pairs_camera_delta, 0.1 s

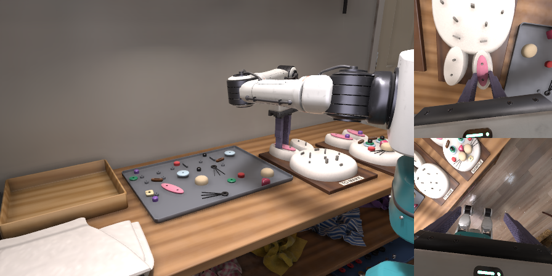R 676 -138 791, 3 94 33, 89 12 -43, 128. L 284 21 1189, 3 94 33, -72 25 -65, 33. Base. Camera 1238, -3 -94 -33

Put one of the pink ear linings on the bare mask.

R: position x=+0 y=+0 z=+0 | L: position x=+0 y=+2 z=+1 grip=+15 | base forward=+0 left=+0 turn_left=+0.0
